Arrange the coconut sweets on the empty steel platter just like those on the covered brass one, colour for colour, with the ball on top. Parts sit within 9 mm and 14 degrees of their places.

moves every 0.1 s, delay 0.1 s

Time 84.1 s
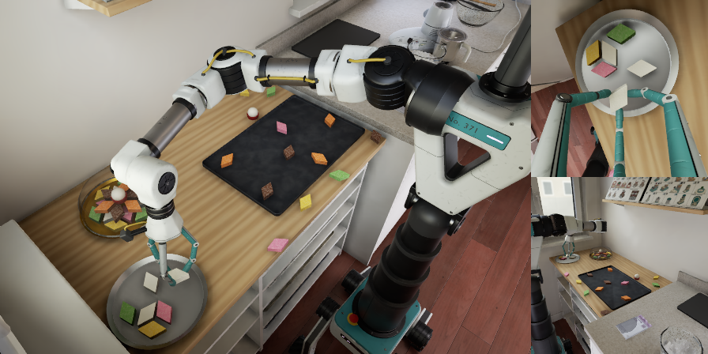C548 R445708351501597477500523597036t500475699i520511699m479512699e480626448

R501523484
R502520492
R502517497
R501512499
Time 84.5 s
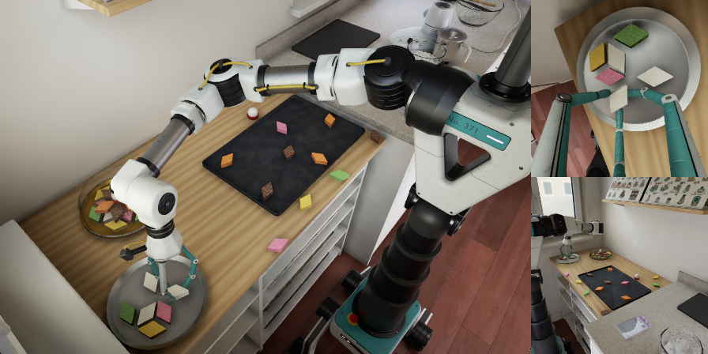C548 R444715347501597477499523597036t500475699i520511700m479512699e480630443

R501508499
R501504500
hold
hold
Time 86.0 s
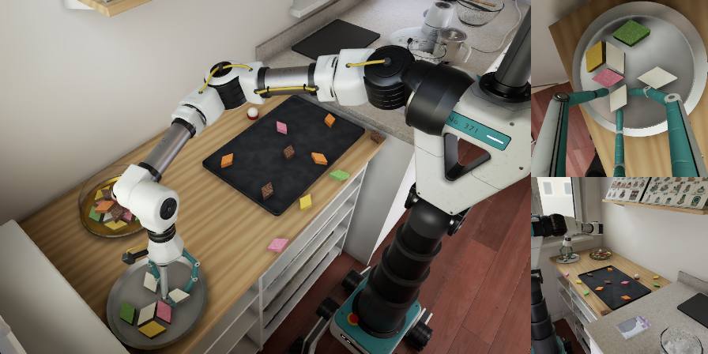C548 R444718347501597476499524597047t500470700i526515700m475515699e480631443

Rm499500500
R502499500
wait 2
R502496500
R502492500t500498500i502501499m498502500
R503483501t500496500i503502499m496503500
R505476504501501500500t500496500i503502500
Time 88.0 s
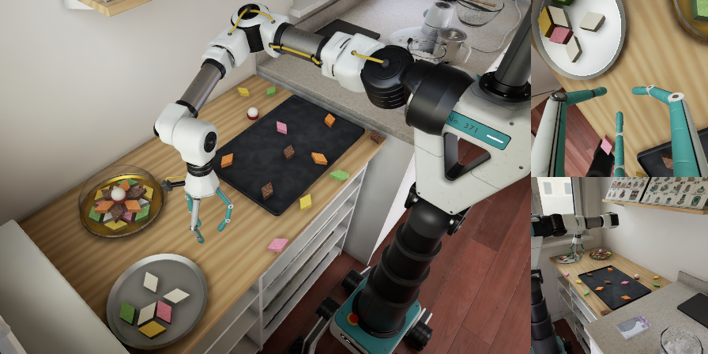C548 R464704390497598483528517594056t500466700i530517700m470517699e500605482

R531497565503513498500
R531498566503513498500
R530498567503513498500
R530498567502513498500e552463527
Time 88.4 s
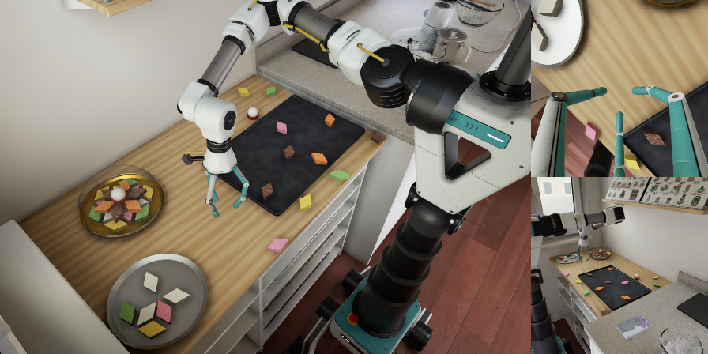C548 R473704410497599486541514590056t500466700i530517700m470517699e514593493

R531499567502513498500
R532499567502512498500
R532499567503512498500
R532498567503512499500e554471513
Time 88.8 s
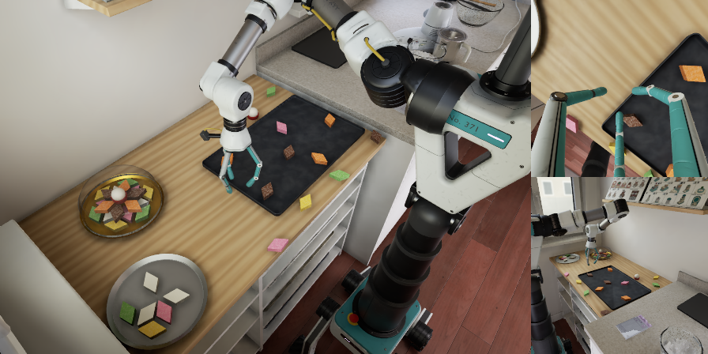C548 R482704431497599488553511584056t500466700i530517700m470517699e531582499

R531498567503513499500
R531499567503513499500
R531500566503513498500e551483507
R530500566503513498500
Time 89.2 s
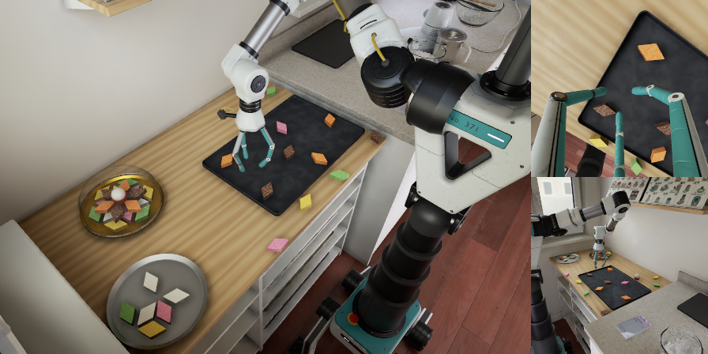C548 R492704452497600492564509576056t500466700i530517700m470517699e548573502

R530500566503513498500
R530499566503513498500
R529499566503513499500e545496503
R530499565503513498500e537493500
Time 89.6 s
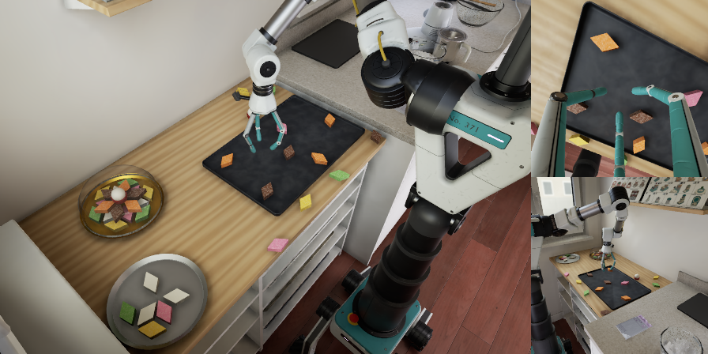C548 R501704473498600495574505567056t500466700i530517700m470517699e563569503

R530499565503513499500e524486495
R531501564503512498500e510479490
R529506562503510499500e499481491
R527512559502507499500e493490495
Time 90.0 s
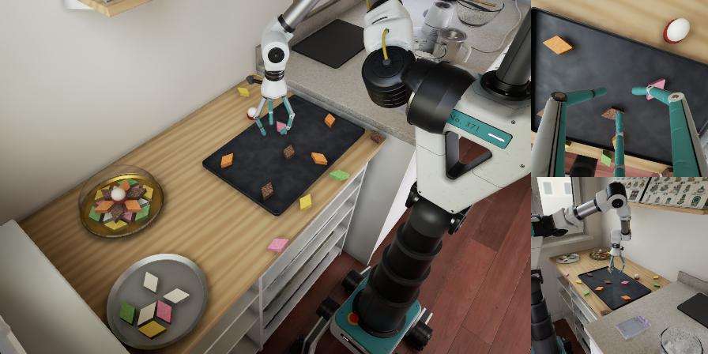C548 R510704493499600497583502556056t500466700i530517700m470517699e570564500

R521519548e488502500
R515524536
R509525521
R505524510
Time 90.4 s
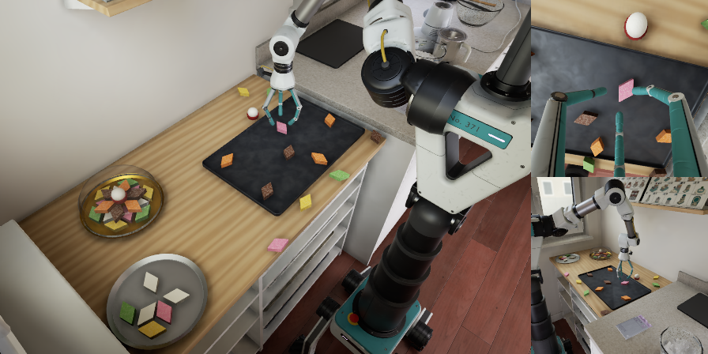C548 R517710508500600498585501552056t500466700i530517700m470517699e567565501

R502521503
R501517500
R500512498
R501508498501500500500
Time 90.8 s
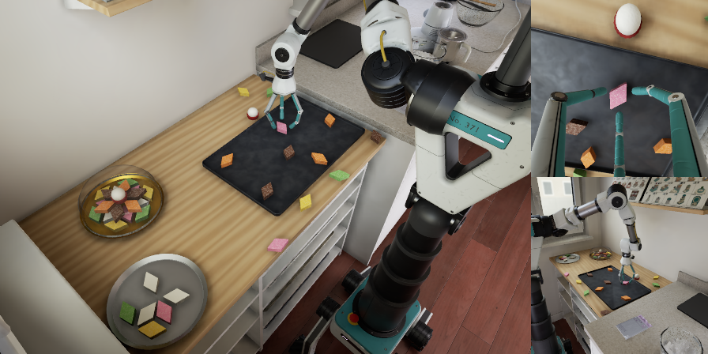C548 R517717510499600498585501552056t500466700i530517700m470517699e565569503

hold
R500502498
hold
hold
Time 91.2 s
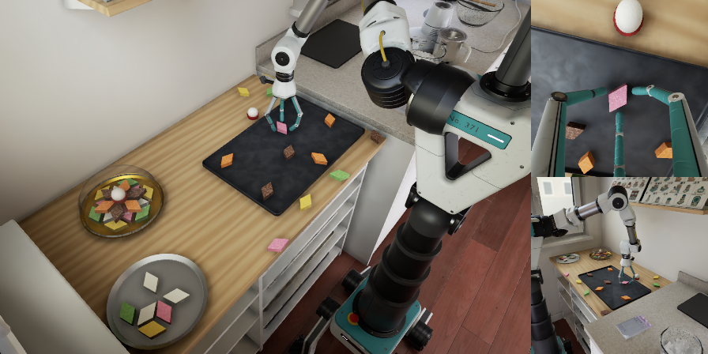C548 R518719510499600499585501552056t500466700i530517700m470517699e564570503

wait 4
R499499498
R499499497
hold
hold
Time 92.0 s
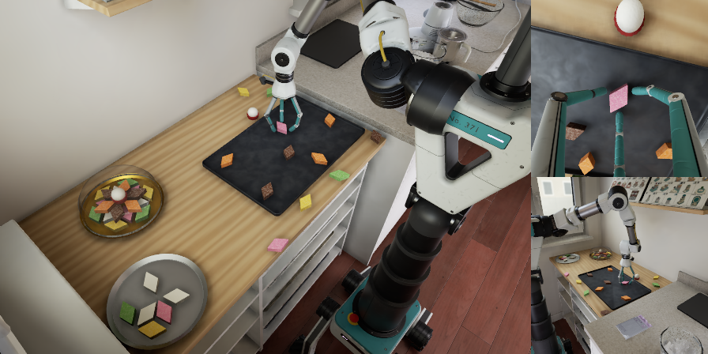C548 R517719510499600499585501552056t500466700i530517700m470517699e563570503

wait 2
Rt500505500i495497500m504498500
hold
Rt500505500i495497500m504498500
Rt500505500i495497500m504497500
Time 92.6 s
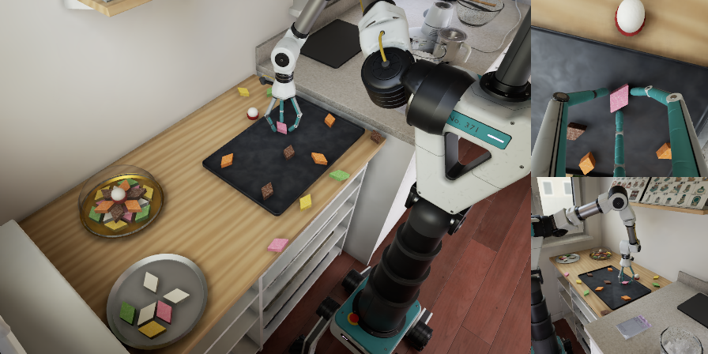C548 R517719510499600499585501552047t500470700i525515700m474515699e563570503

Rt500505500i495497500m504497500
Rt500505500i495497500m504498500
Rt500501500i500499500m504498500
Rt500504499i496497499m504498499
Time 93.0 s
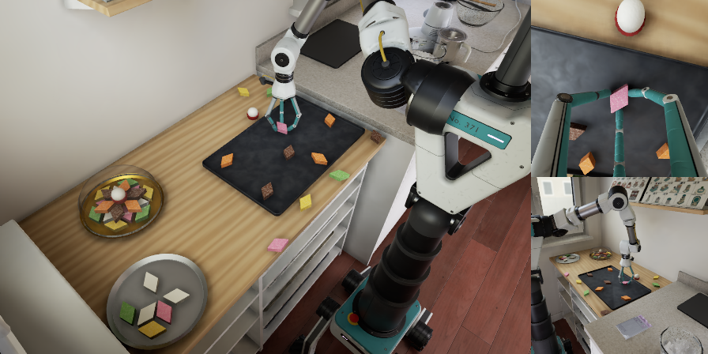C548 R517719510499600499585501552038t500475700i521513700m478513700e563570503

Rt500508498i490494497m508495498
hold
Rm507494498
Rt500508498i493494498
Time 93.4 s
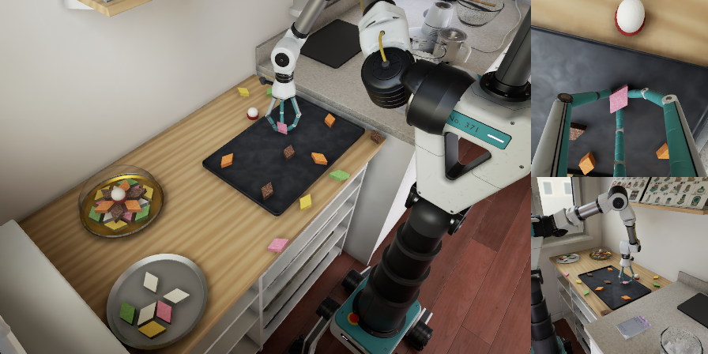C548 R517719510499600499585501552035t500475700i519512700m479513699e563570503

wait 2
R500496499
R500492499
R499483497
R498476494500501500500
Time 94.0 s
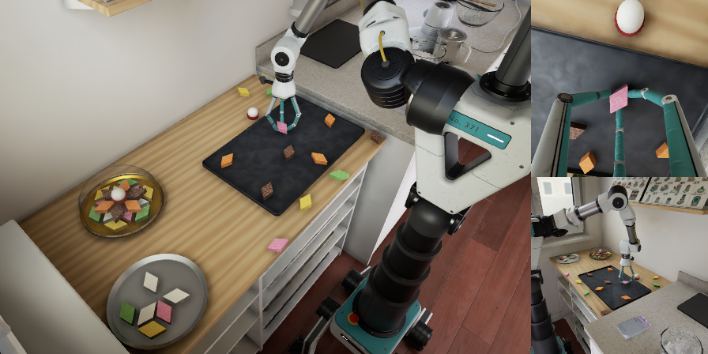C548 R517718510499600499585501552035t500475700i519512700m479513699e564568502

R493469484499503500500t500507498i494493498m506493498
R488466473499506500500
R480467459498509501500
R475472447497511501500
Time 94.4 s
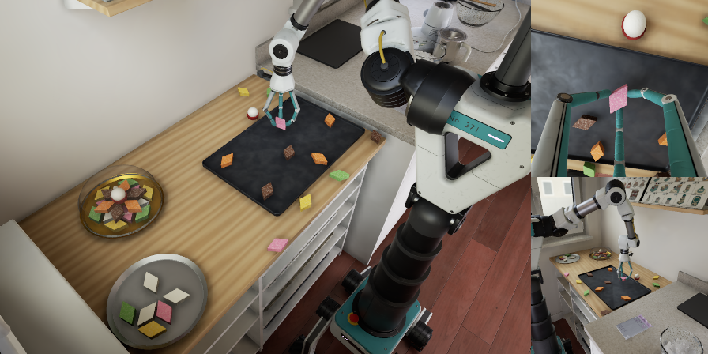C548 R514708504499600498588502548035t500475700i519511700m479512699e563561498

R471481439497512501500
R469490435496513501500
R468496434496514501500
R467498433496514501500
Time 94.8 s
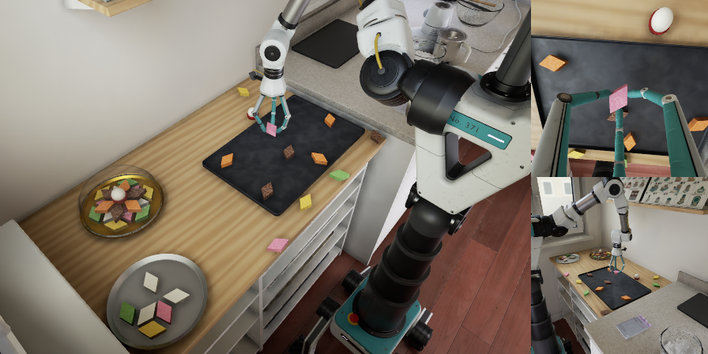C548 R505704485497600495593504536035t500475700i519511700m479512699e551554492

R467498433496514501500
R467498432496513501500
R467499432496514501500
R468500431496514501500
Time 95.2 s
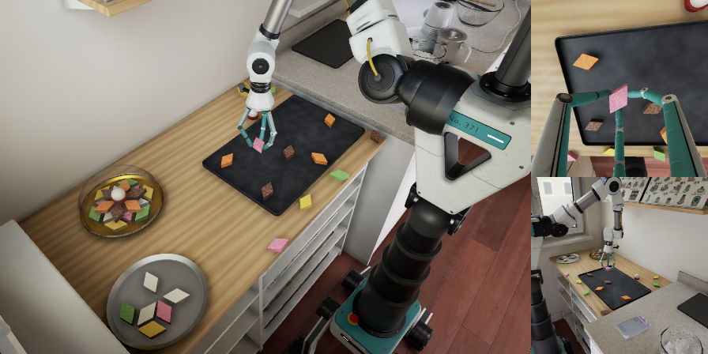C548 R494703465496600492597506522035t500475700i519511700m479512699e535552485

R468500431496514501500i495493498m505494498
R468500431496514501500
R468499431496514501500
R469499431496514501500
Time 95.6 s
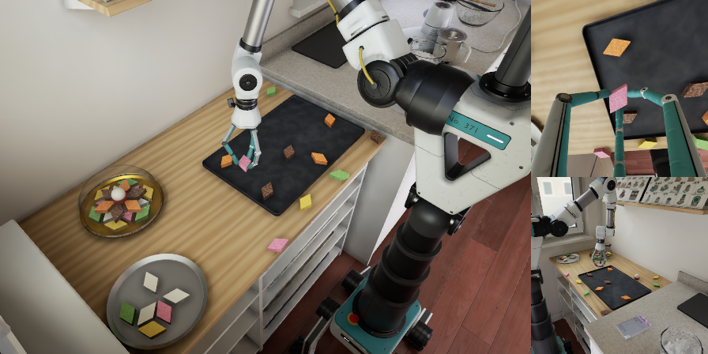C548 R483704444494599489600507507035t500474700i520511700m479512699e518551473

R470499431496513501500
R471499431495514502500
R470500433495514502500
R469501434495514502500i495494498m504493498
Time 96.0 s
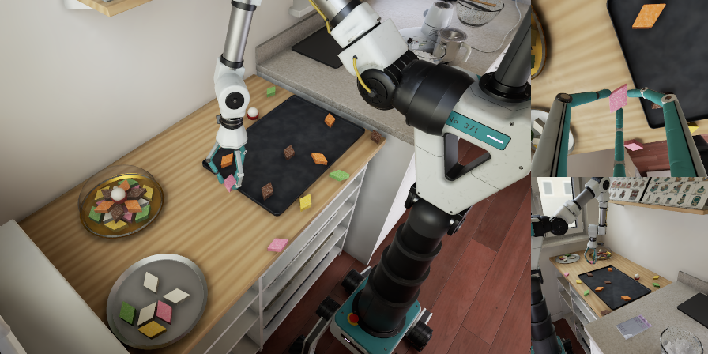C548 R473704423491599487599508492035t500474700i520511700m479512699e506551459

R469501435496514501500
R469500435496513501500
R470500434496514501500
R470500434496514502500
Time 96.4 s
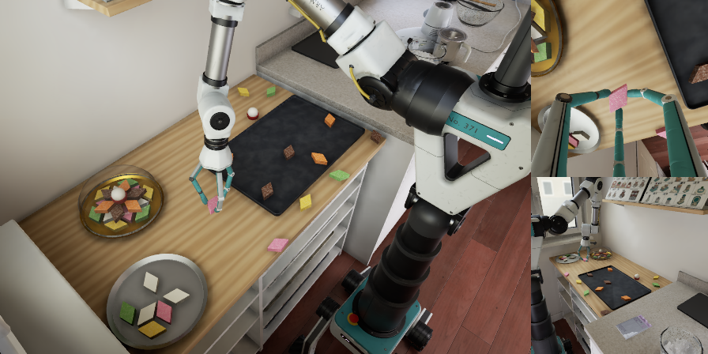C548 R463704403488598485597508477035t500474700i519511699m479511699e496552443

R470500434496514502500
R469499434496513502500
R469498433495513501500
R469498433495513501500
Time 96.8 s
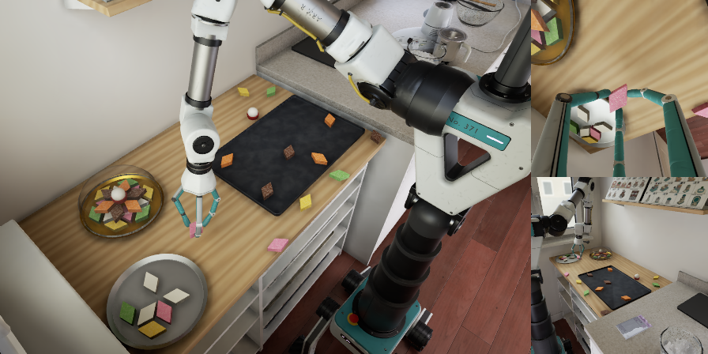C548 R452705383484597483593508463035t500474700i519511699m479511699e490554427

R470502435496512501500
R472506438497510501500
R477513448
R482518459
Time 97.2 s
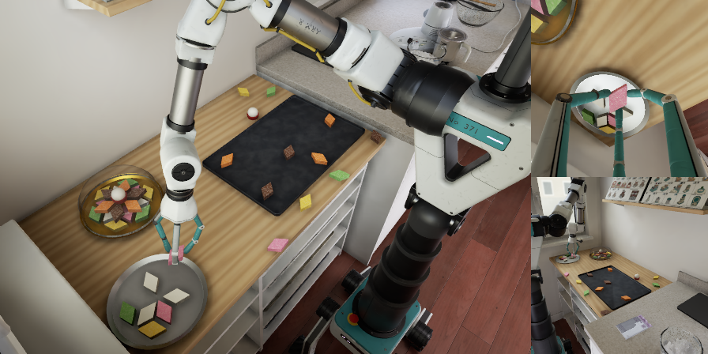C548 R443706364482597482588507452035t500474700i519511699m479511699e487559411

R489522473
R494522484
R497520492
R499516497
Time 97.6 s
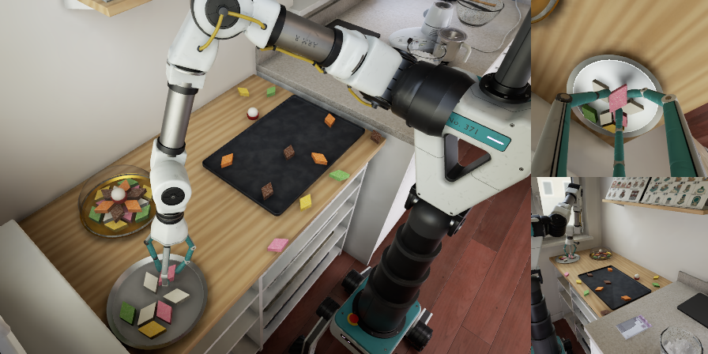C548 R439713357482597482587507452035t500474700i519511699m479511699e483566405

R501512498499500501500
R502508499
hold
hold
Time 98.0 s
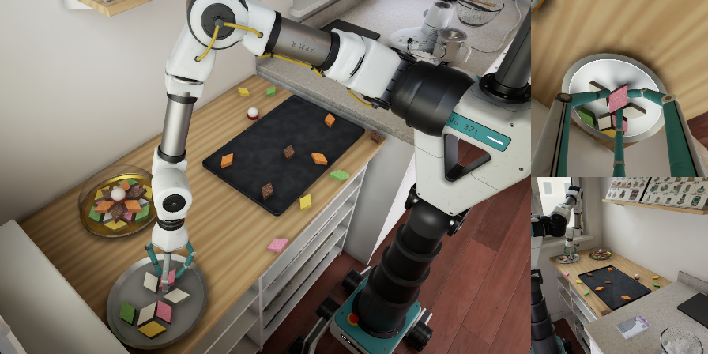C548 R439717356481596481587507452035t500474700i519511699m479511699e482569405

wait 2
R501499500
hold
R502499500
R503499500
R504499499t500504499i498497499m502497499
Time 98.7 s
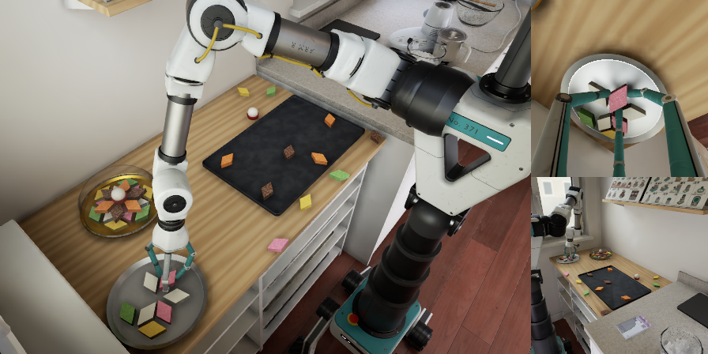C548 R439717356481596481587507451035t500474700i519511699m479511699e481569405

Rt500499500i500500501m500500501
Ri501500500m499500500
R502499500t500499500i501501500m499501500
Rt500498500i502501499m498501499
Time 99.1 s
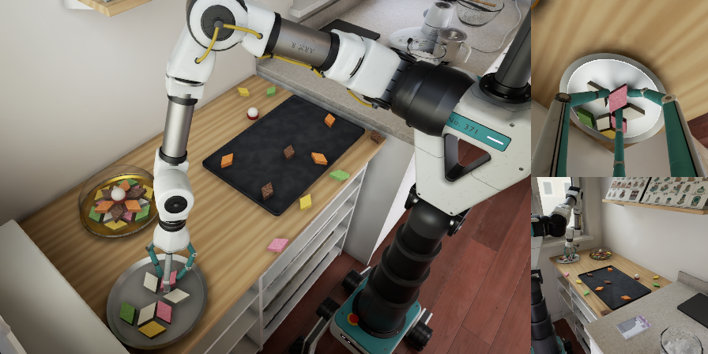C548 R440717356481596481587508452038t500472700i520511700m478512699e482569405

Rt500497500i503501500m497501500
Ri504502500m497501500
Rt500499500i504503500m498502500
Rt500501500
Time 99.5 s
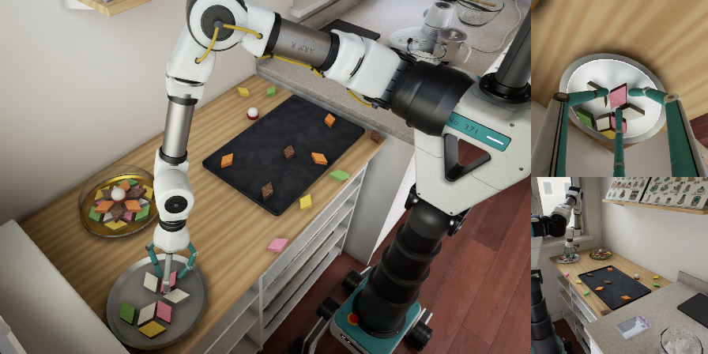C548 R440717356481596481587508452046t500469700i525514700m475513699e481569405

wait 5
R502498501
R503498501
hold
hold
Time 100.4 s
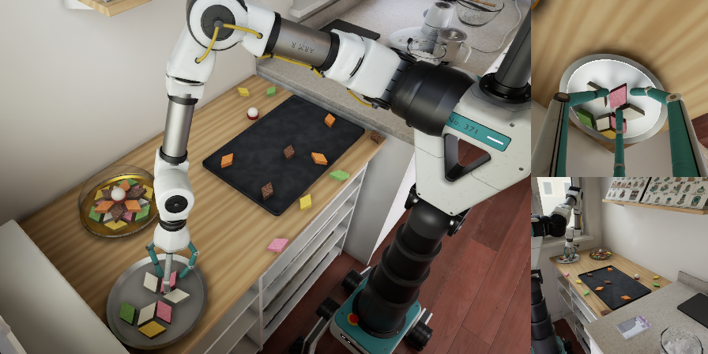C548 R440717356481596481587508452047t500470700i526515699m474514699e482569405

hold
R502496500
R502492501t500497500i502501500m498502500
R502484502t500495500i504502500m496503500
R503476505
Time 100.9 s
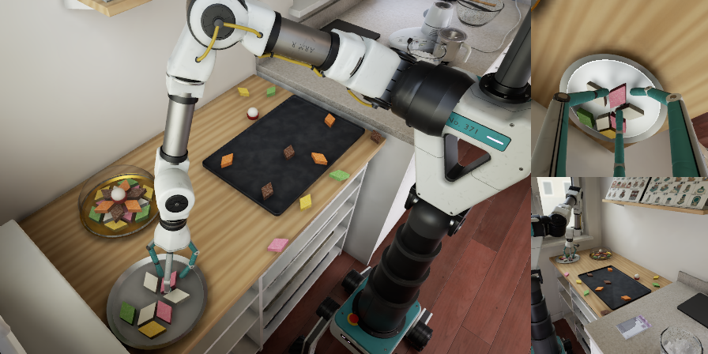C548 R440716357481596481587508451050t500468700i527516699m473516699e482568405

R508470515501500499500
R516468528
R524472543
R529477554502501499500
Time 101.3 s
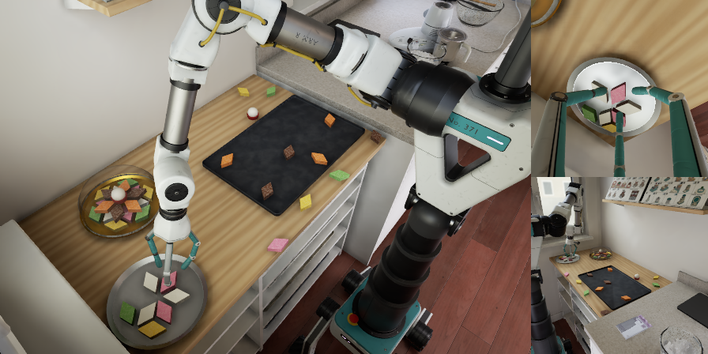C548 R443708362482597482587507452056t500466700i530517699m471517699e486559411

R533485560502501498500
R535492562
R537497563502501498500
R537499564502500498500
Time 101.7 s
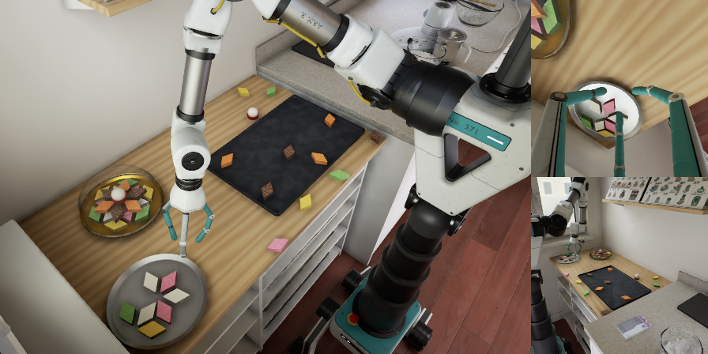C548 R452704380483597483587507451056t500466700i530517699m471517699e491553425

R537500564503500498500
R538500564503500497500
R538500565
R538499565502501498500
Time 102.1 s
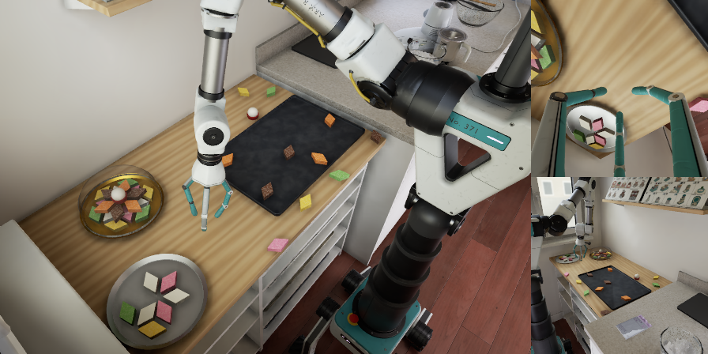C548 R463704400485598485587506451056t500466700i530517699m471517699e496550439

R537498565502501498500
R536499564502501498500
R535499563503500498500
R536499563503500497500
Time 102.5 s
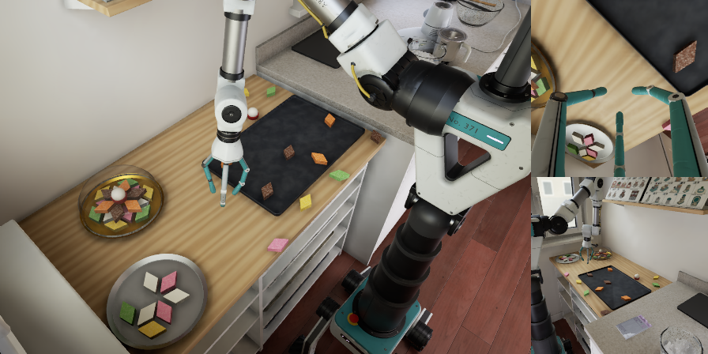C548 R474704420486598487587505450056t500466700i530517699m471517699e505549455

R536499564
R536500564503501498500
R536500565502501498500
R536500565503501498500
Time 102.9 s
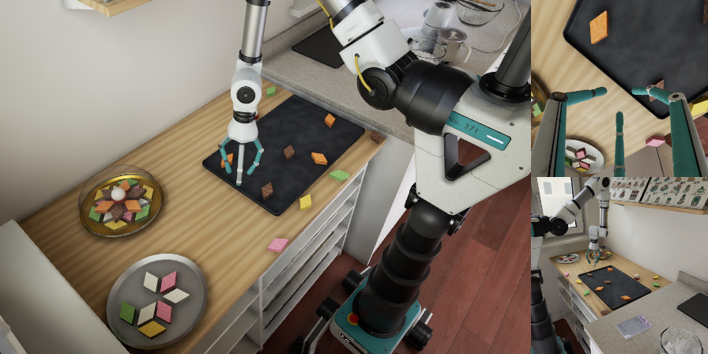C548 R484704440488599489587505450056t500466700i530517699m471517699e517548469

R536499565e551507547
R537499565503500498500
R536499565502501497500
R534500565502501497500
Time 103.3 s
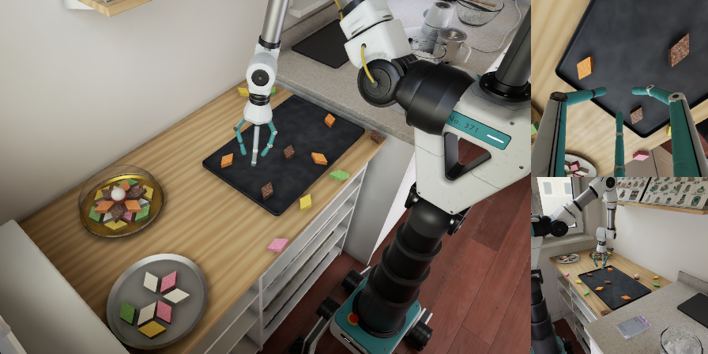C548 R495704460490599491586505450056t500466700i530517699m471517699e534549482

R527499567502501497500
R520498569503500497500
R512498571
R507498572503500498500
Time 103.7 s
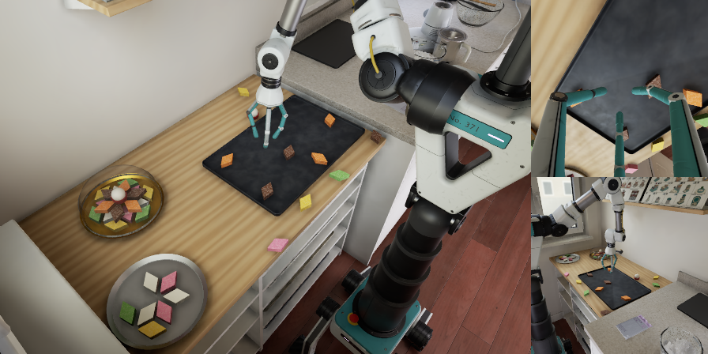C548 R503704481492599493586503449056t500466700i530517699m471517699e550552491

R505499572502501498500
R504499573502501498500
R505499573502501498500
R506498574503501498500e517528517
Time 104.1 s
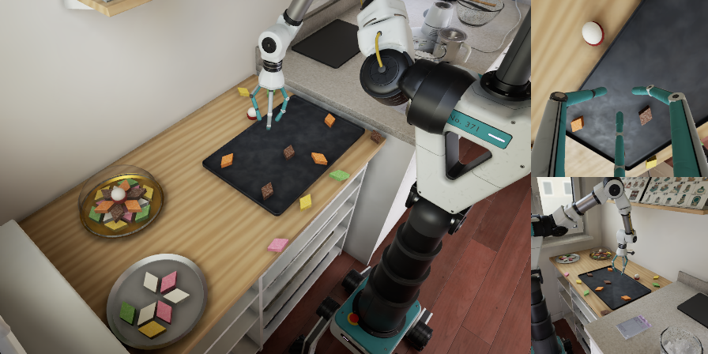C548 R505704504494600495586502449056t500466700i530517699m471517699e560559497

R506499574503501498500
R505499574503500498500
R504499574503500498500
R504498573503500498500
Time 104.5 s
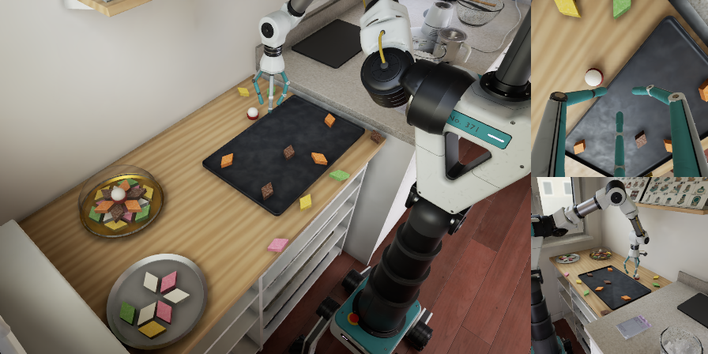C548 R507704528496600497586502448056t500466700i530517699m471517699e565567502

R503498573503501498500
R504500572
R504507568
R504515563502500499500
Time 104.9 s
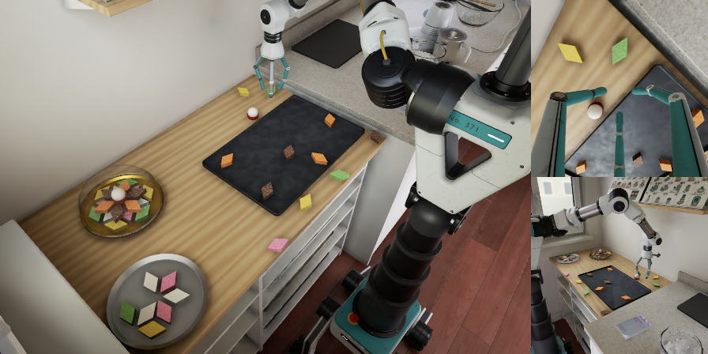C548 R508704551498600499585501448056t500466700i530517699m471517699e564577506

R503521550
R502525536
R500526521
R500525510
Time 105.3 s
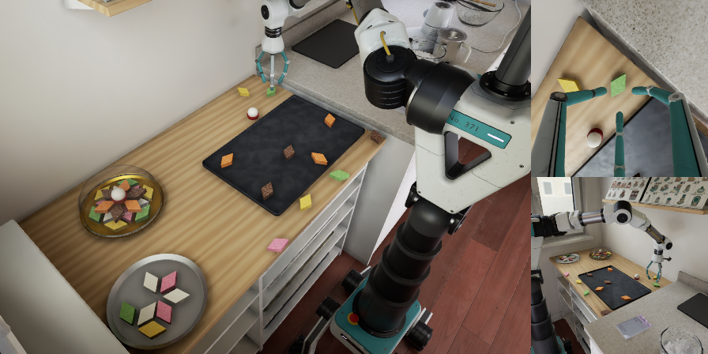C548 R509711567499600499585500448056t500466700i530517699m471517699e560591509

R500521503
R500518500e496527503
R500513498
R501509498e500522502
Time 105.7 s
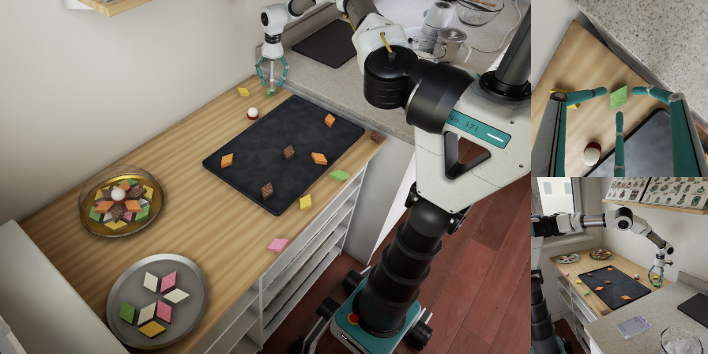C548 R509718569499600500585501448056t500466700i530517699m471517699e560597510

R501505498
hold
hold
hold
